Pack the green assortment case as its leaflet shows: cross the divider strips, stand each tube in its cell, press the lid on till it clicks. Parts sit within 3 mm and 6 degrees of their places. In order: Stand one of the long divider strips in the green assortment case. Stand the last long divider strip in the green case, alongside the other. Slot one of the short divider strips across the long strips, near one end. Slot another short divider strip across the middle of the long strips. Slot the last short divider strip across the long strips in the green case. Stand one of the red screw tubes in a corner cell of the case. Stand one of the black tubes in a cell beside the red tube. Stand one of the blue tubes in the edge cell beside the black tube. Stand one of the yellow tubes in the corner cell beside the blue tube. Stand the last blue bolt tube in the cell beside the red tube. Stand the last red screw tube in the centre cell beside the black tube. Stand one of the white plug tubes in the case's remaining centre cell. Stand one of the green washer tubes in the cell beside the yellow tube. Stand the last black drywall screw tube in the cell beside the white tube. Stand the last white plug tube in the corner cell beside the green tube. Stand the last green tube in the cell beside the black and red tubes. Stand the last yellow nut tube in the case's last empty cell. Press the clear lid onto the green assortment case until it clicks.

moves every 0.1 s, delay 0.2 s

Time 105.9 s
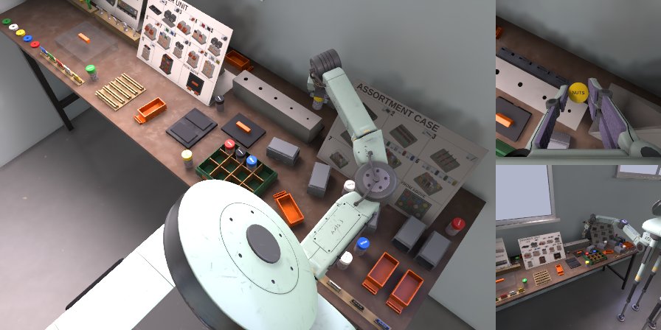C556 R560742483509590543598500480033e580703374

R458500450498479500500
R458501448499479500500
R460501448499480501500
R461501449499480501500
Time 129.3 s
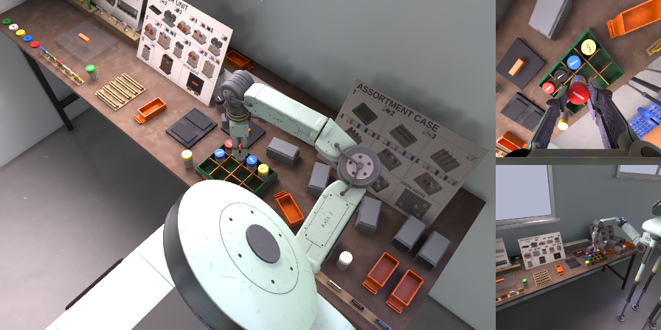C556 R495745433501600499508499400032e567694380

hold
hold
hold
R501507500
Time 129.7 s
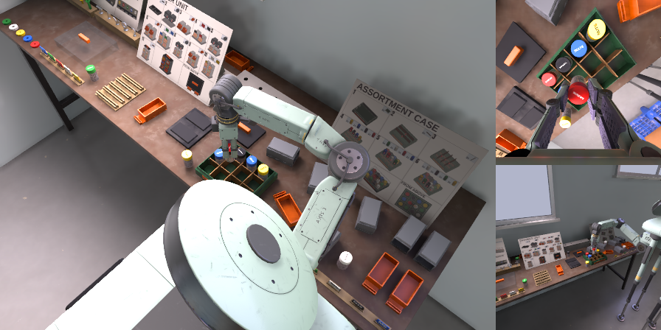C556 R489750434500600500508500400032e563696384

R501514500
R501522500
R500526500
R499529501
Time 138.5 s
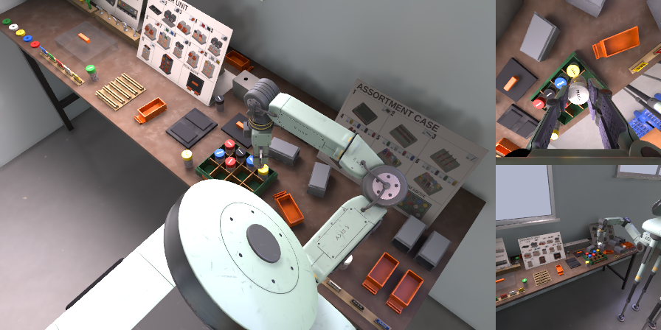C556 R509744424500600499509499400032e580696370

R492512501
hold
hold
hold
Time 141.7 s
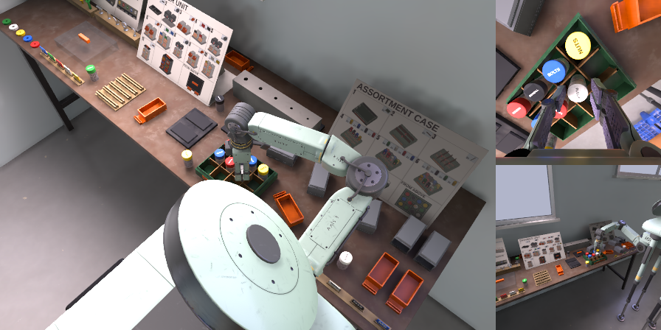C556 R498766426500600500508500400043e575705379

R480463522
R468475535500500500500
R462488541
R463496539
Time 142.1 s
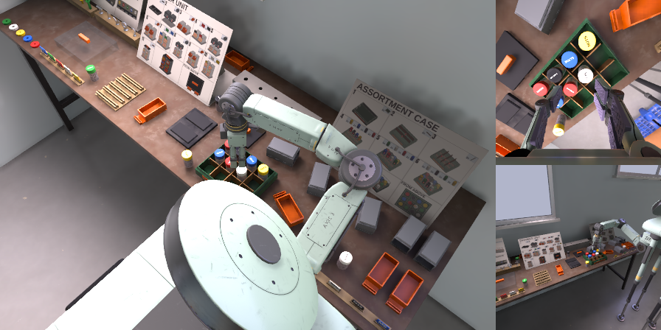C556 R491750434500600500508500400056e565698384

R470500531
R479501521
R490501510
hold
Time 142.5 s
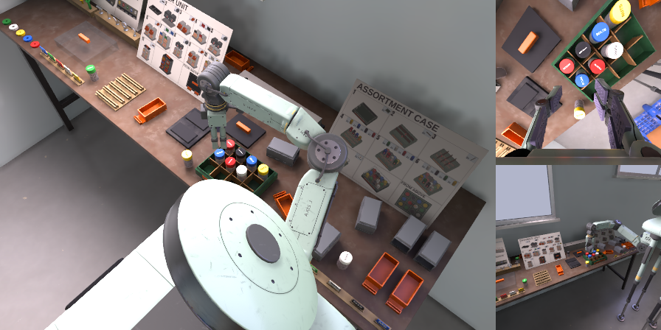C556 R479749446500600499508499400056e552698391

hold
hold
hold
B500501500
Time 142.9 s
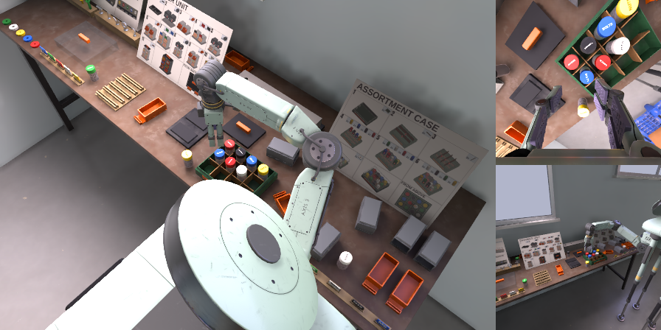C556 R478749447500600500508500400056e549699393

B500504500
B499508500
R499501501 B498512500
B498516500
B498519500
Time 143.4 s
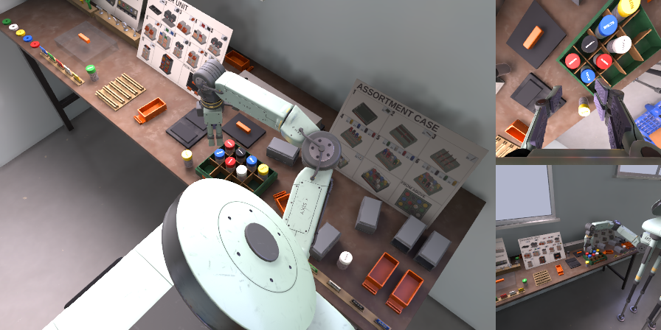C556 R477749448500600500508500400056e548699394

B498522500
B497525500
B497528500
B496531499
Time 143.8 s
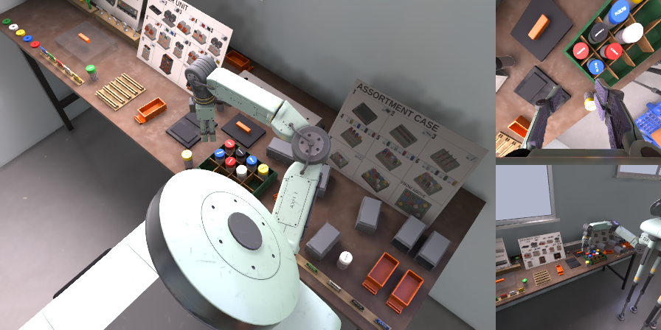C556 R470749453500600500508500400056e542699398

R500500500 B496533499
B496535500
B496538500
B495541500
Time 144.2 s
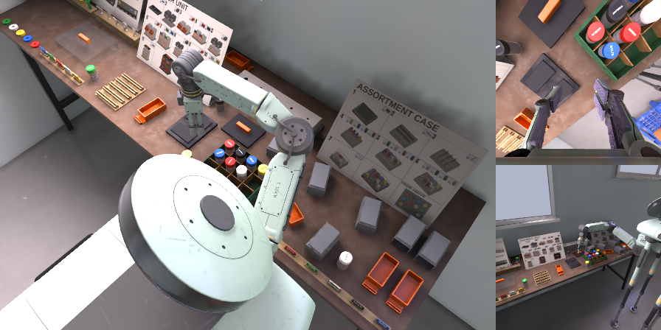C556 R460749460500600500508500400056e532699405

B495543499
B495543500
B495545500
B495546500
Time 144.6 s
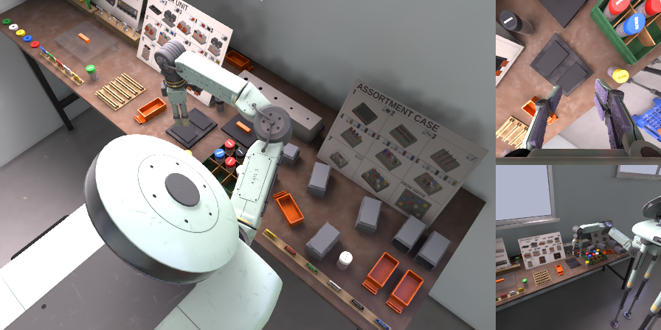C556 R447749469500600500508500400056e518699414

B495547499
B495547499
B494547500
B494548500
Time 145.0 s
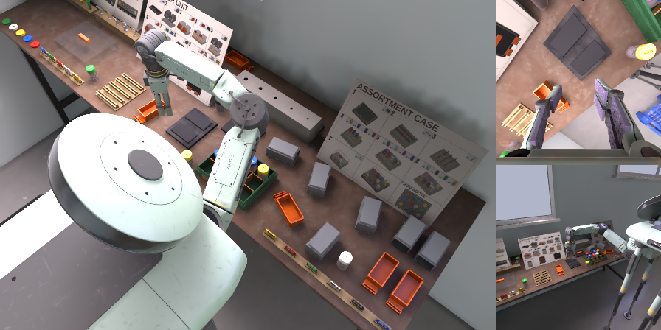C556 R432749480500600500508500400056e503699425

B494547500
B495547499
B495546499
B495546500
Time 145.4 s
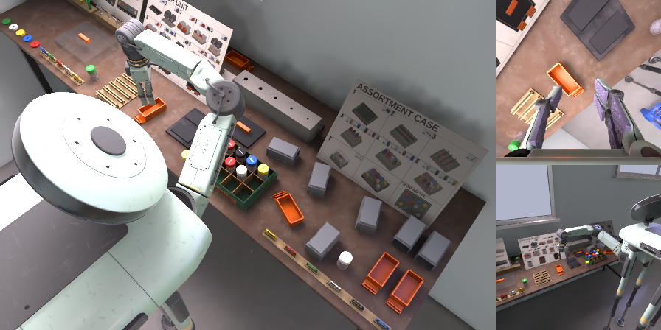C556 R415749491500600500508500400056e486699436

B495544500
B495542500
B495541499
B496539500
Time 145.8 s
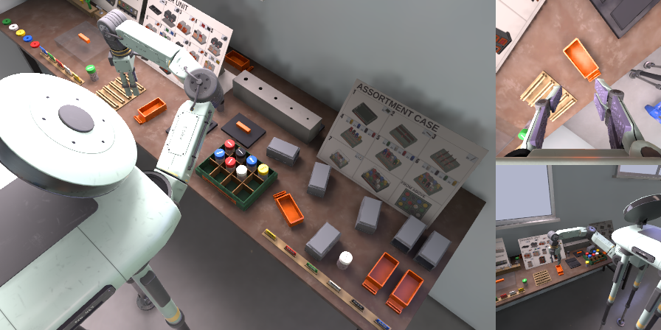C556 R400749502500600500508500400056e471699447

B496538500
B496535500
B496532499
B497529500
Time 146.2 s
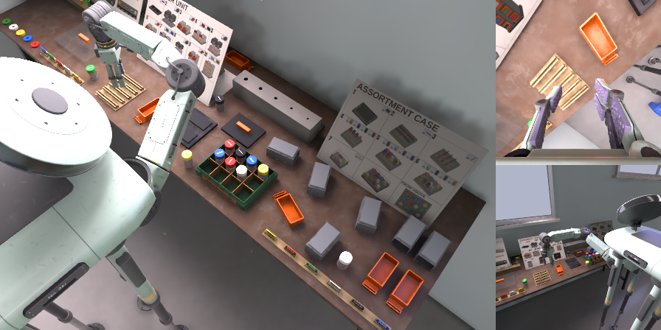C556 R387749512500600500508500400056e458699456

B497526500
B497523500
B498520500
B498517500
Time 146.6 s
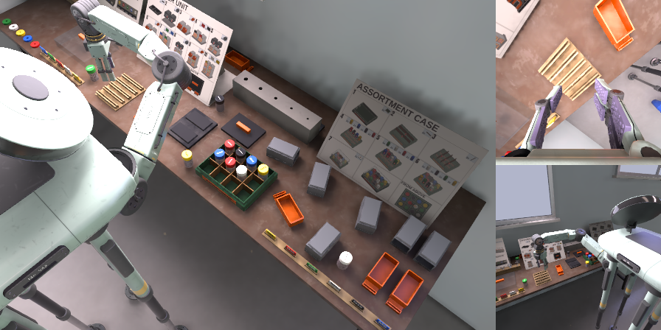C556 R377749519500600500508500400056e448699463

B498514500
B499510500
B499507500
hold
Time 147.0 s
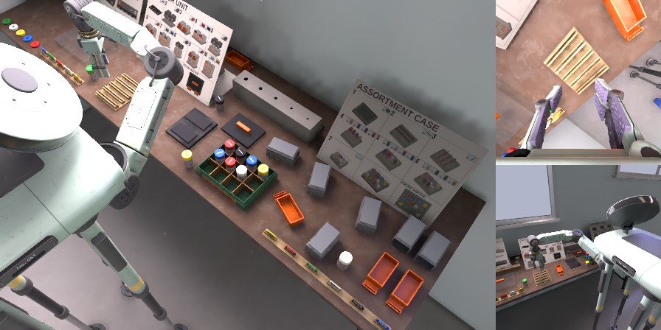C556 R371750523500600500507500400056e442699468

hold
hold
hold
hold
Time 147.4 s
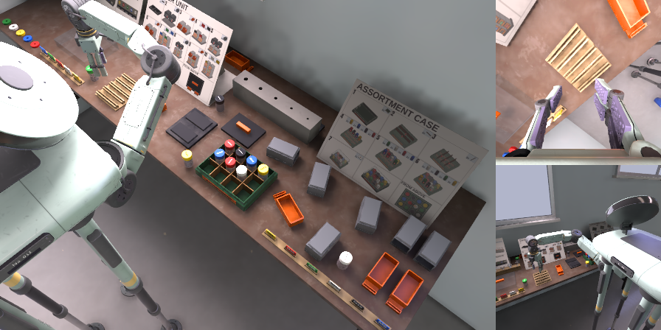C556 R369749524500600500508500400056e440699469

hold
hold
R493500507
R485500515
R474500524
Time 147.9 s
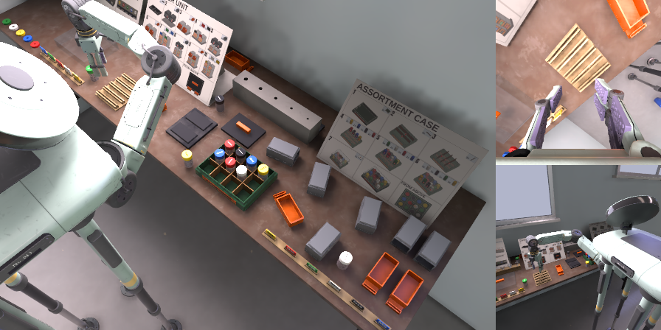C556 R369749524500600500508500400056e440699469

R469501531
R466507533
R467514532
R475518523
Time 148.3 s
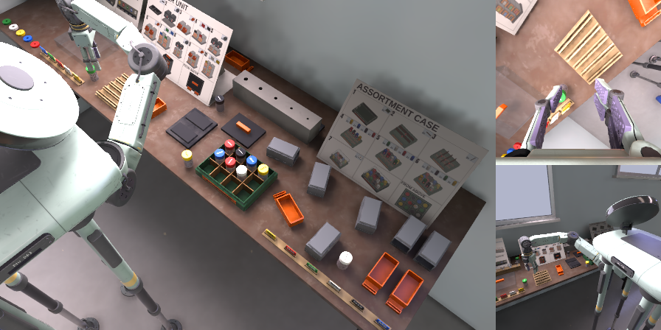C556 R360749533500600499508499400056e427701473

R485517514
R494511507
R498504502
hold
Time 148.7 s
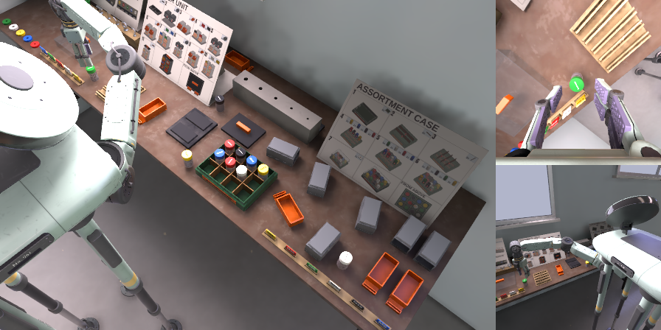C556 R350755542500600499508499400056e411706477

hold
hold
hold
hold
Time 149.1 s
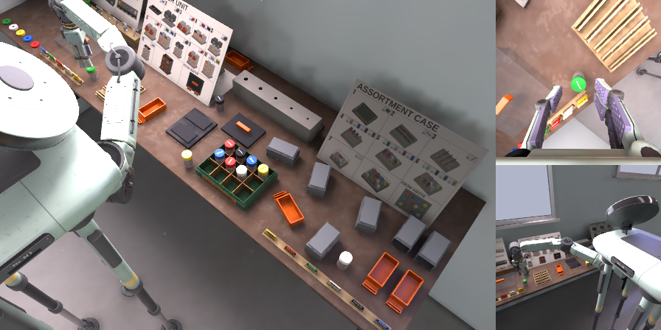C556 R349756543500600500508500400056e411707477

R499500501
hold
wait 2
R499508499
R498517497500499500500
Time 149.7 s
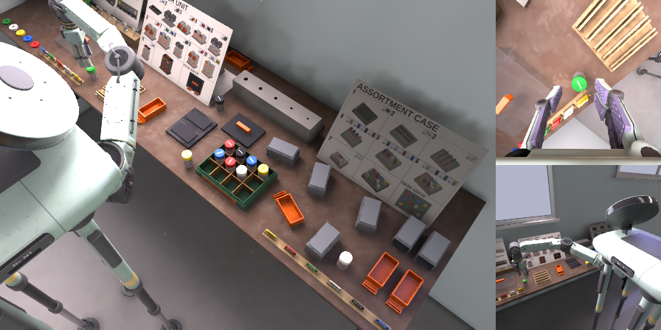C556 R349756543500600500508500400056e410707477

R498525497
R498527498500500500470
R499523499
R499517500
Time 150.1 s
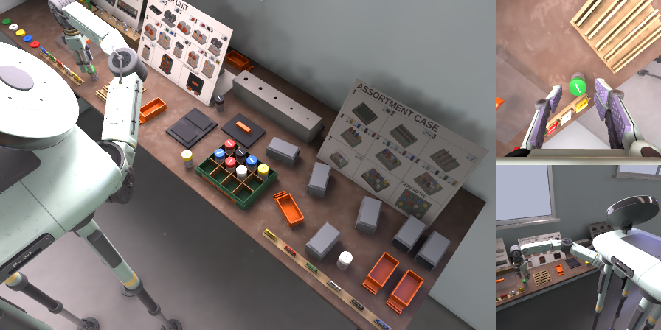C556 R348765542500600500508500400056e412711478

R500509501
hold
R500500500
hold
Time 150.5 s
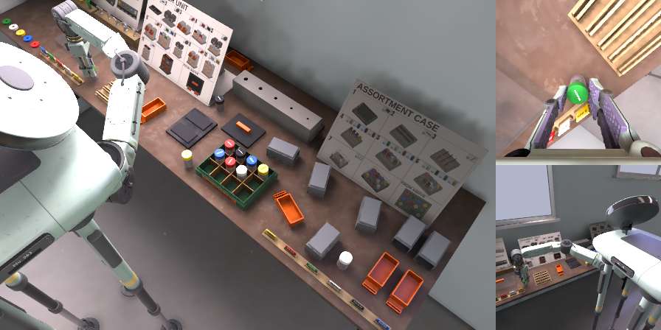C556 R348770542500600500508500400033e412713479

hold
R500498500
R500489500
R499478499
R499465499
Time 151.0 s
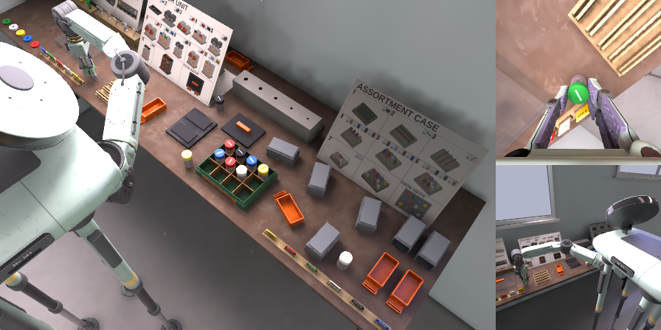C556 R348770542500600500508500400032e413713479

R500459500
R500462500
R500472500
R500486500
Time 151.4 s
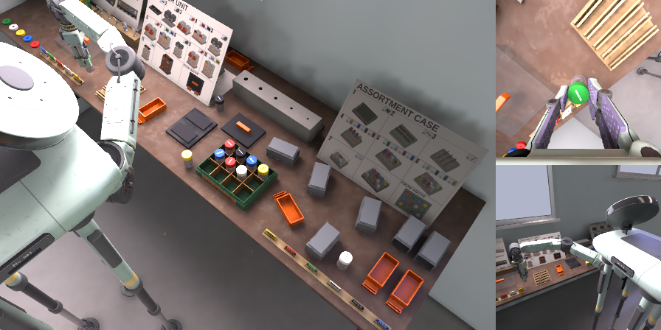C556 R348755542500600500508500400032e411707478

R500495500
R500500500
hold
R501499499
R507493495
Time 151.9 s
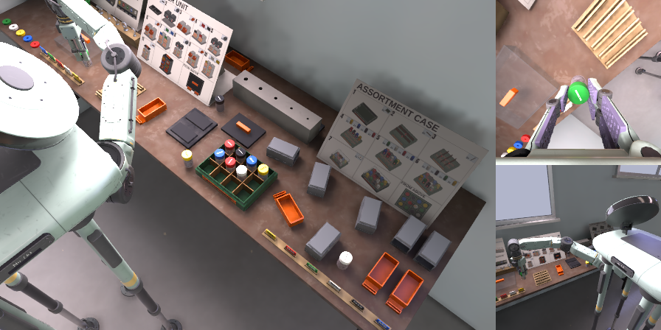C556 R348750542500600500508500400032e408704477

R515487490
R527483480
R539483471499500500500
R549487463
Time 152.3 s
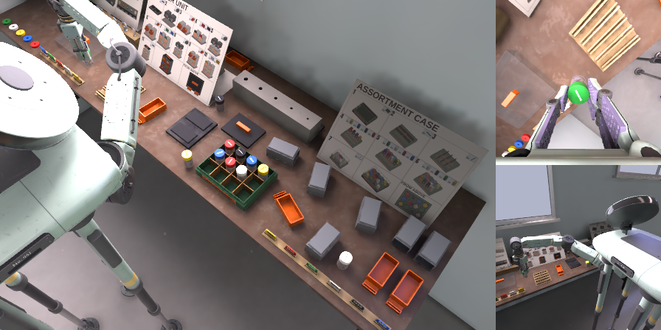C556 R352747539500600501508501400032e413702476

R553494458
R555498456e565493471
R554499456e561496467
R555499456e557497463
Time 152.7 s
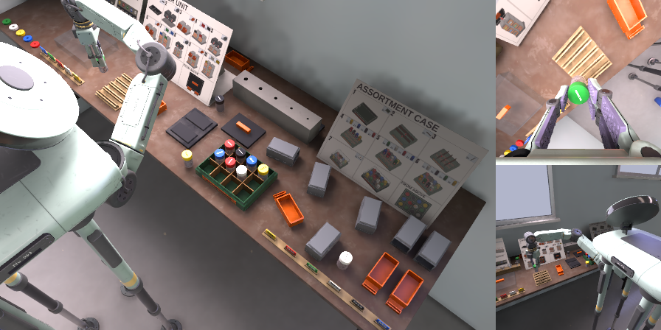C556 R371743524500600501508501400032e437695468

R555499456e553498459
R557499455e551500454
R558499454e549503449
R556499454e545506446
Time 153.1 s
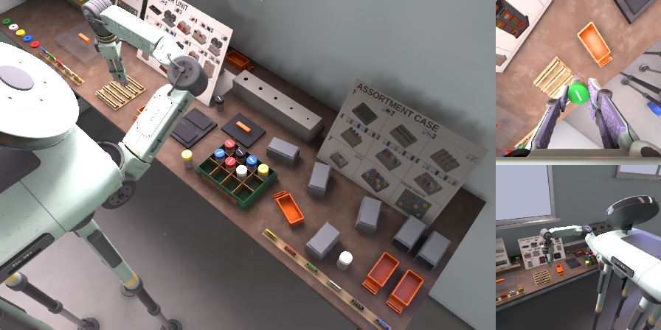C556 R394742507500600501508501400032e462694453

R553499454e540509445
R554500455e536512442
R557501455e532515439
R558502456e528519436
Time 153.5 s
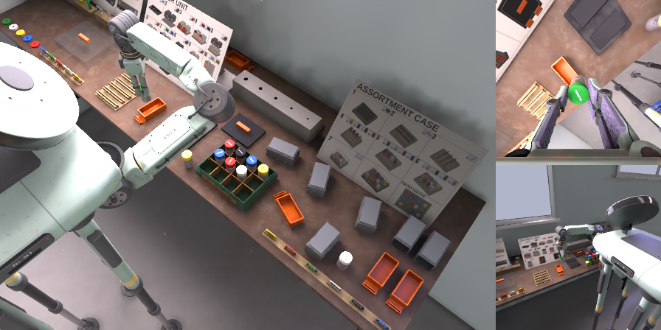C556 R417742488500600501508501400032e481696431

R558501456e522517433
R556500456e512507427
R553499456e504502427
R552500457e496499427
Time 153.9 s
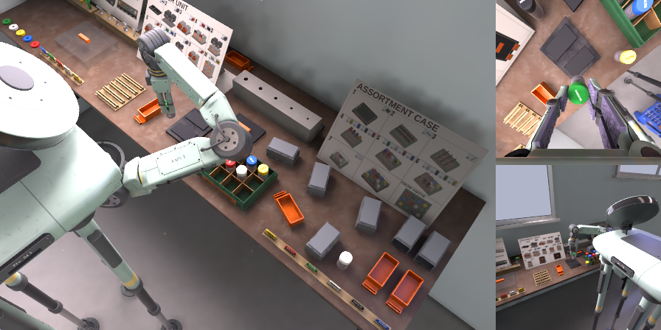C556 R440743471500600501508501400032e493703405

R555500457e491502429
R557501457e485501432
R559500456e479498435
R557499457e477498444
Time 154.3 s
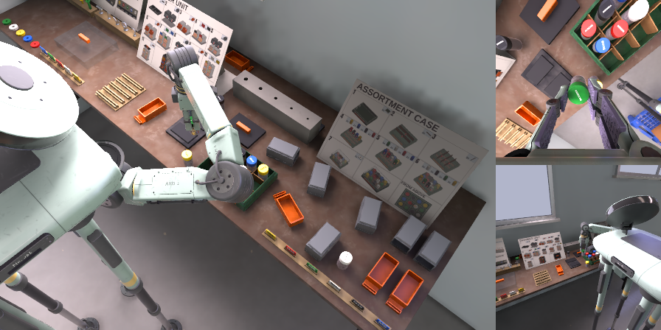C556 R462743453500600500508500400032e493704375

R557498456e474496450
R555499457e475497458
R554500457e479501466
R549505461e480498473
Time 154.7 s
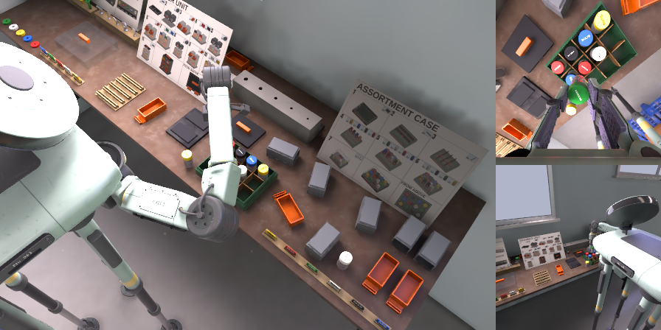C556 R486743436499600500508500400032e485704350

R544512465e484501478
R531517475e491506485
R518517485
R508511493
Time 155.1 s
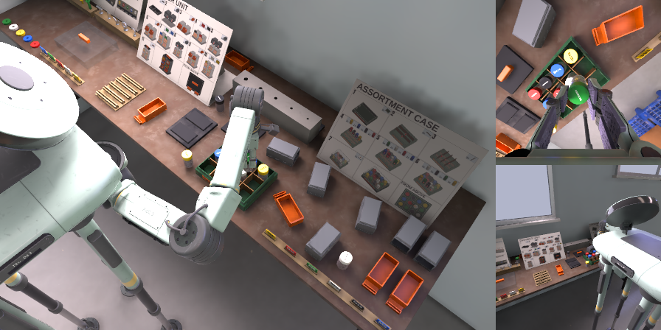C556 R505746420499600500508500400032e477704338

hold
hold
R500499501
hold
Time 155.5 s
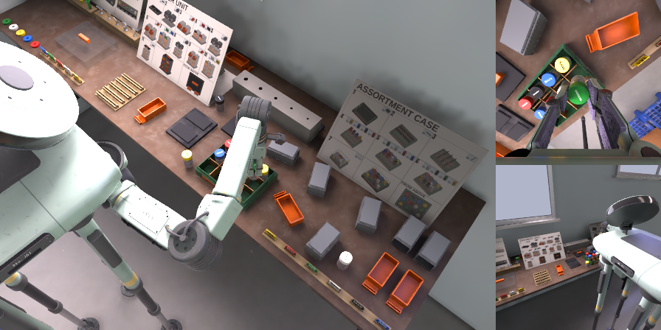C556 R508750418500600500508500400032e476707335

hold
R500507500
R501516501
R501523501
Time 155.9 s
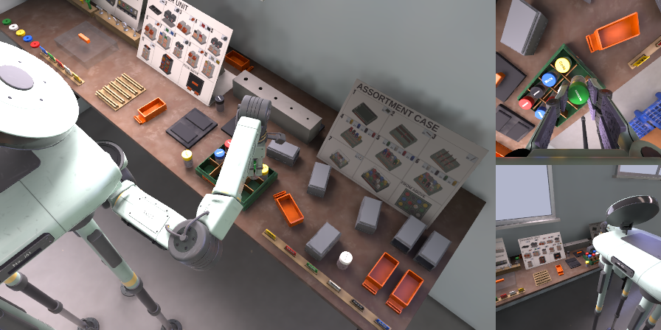C556 R508750418500600500508500400032e476707336

R500526501
R499528499
R500527499
R500521500
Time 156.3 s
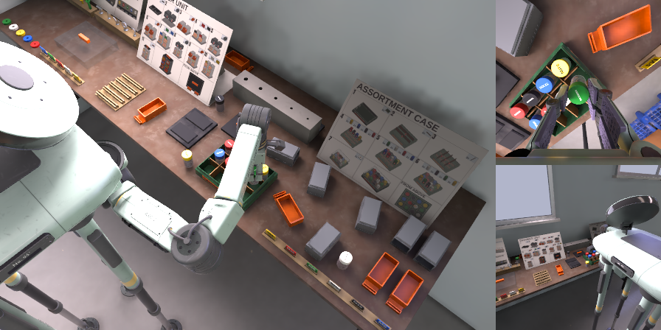C556 R508759418500600500508500400032e477711335

R500514501
R499507500
hold
hold
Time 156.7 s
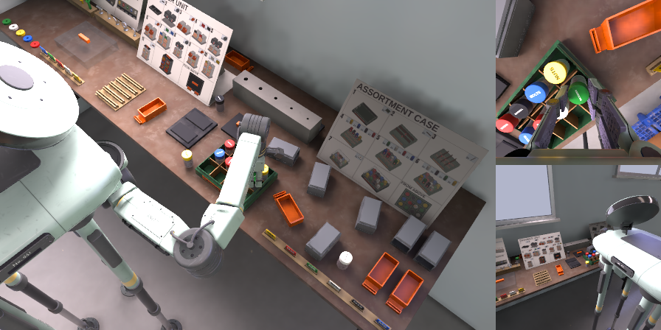C556 R508767418500600500508500400032e477715334

hold
R500501500
R500502501
R500503501
R500504500500500500514
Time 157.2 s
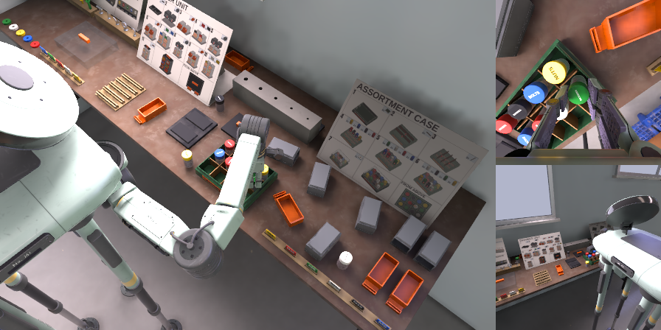C556 R508768418500600500508500400032e477715334

R500503500500500500511
hold
hold
hold
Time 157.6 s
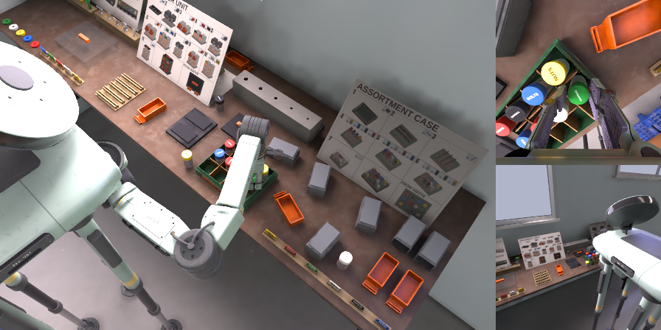C556 R508769418500600500508500400043e477716334

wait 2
R500498500
R500496500
R500489500
R500480500500500500513
R500468502500502500500
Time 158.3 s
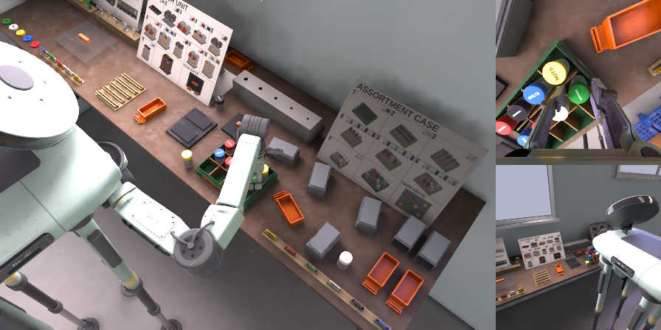C556 R508768418500600500508500400043e477715334

R498460508500504500500
R492462526500506500500
R485472544500507500500
R482487556500507500500
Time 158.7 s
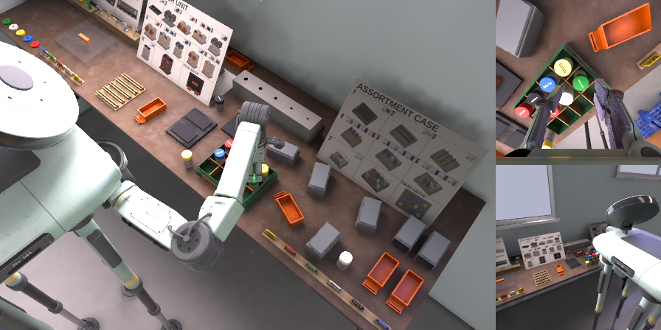C556 R507754421500600500504500400056e477709336

R481496561500507500500
R479501563500507500500e522489553
R478502563501507500500
R476501563501507500500e518497556
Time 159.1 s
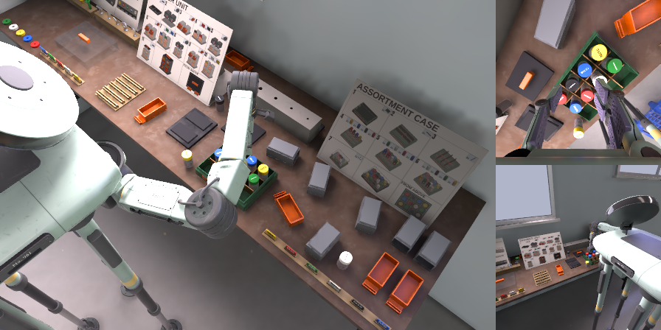C556 R500749443500600499494499400056e484700352

R475500563501507500500e518505561
R477500562501506500500e513505561
R479501560501506500500e506501560
R479501561501507500500
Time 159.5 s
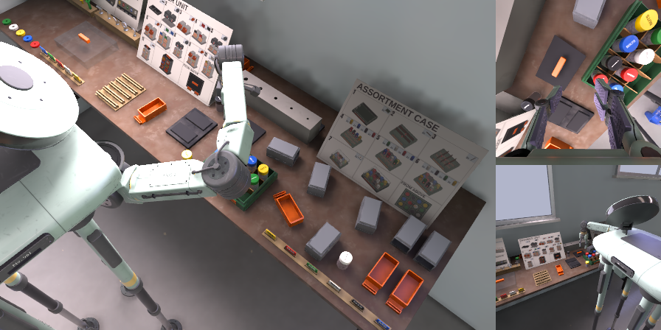C556 R489749469500600499484499401056e492699376

R479503560501507500500
R481510554501506499500
R483516544501505499500
R488519531501504500500
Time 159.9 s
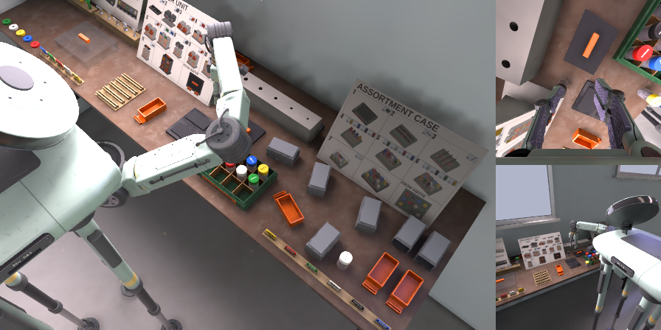C556 R480750493500600499475499403056e492698402

R495516517501503500500
R499511507
R500504502
hold
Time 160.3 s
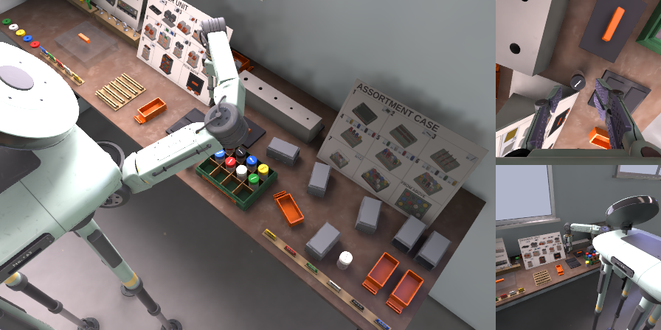C556 R476757505500600500470500405056e490700415

hold
hold
R501508500
R501517499
R500524499
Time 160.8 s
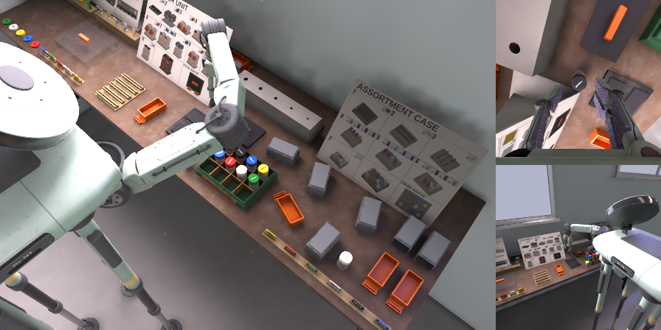C556 R476757505500600500470500405056e490701416

R500525499500500500470
R499522499
R500515499
R500508500
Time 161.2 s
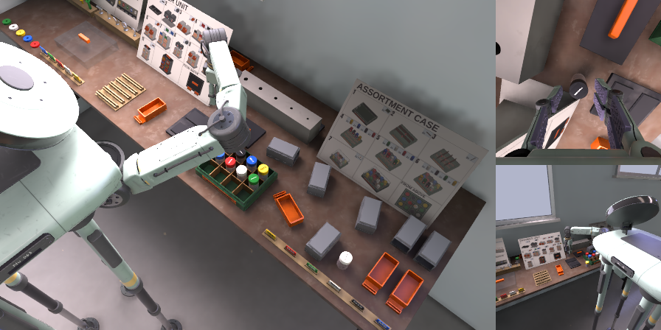C556 R476767505500600500470500405052e491704415

hold
hold
hold
R500500500500500500493
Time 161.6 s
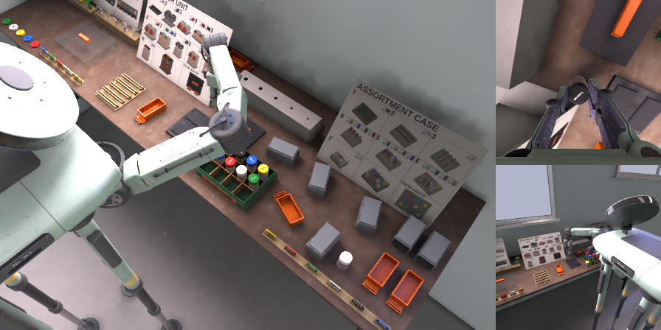C556 R476769504500600500470500405032e492706415

R500499500500500500504
R500490500
R500477501
R499464501
R499458501
R499461501
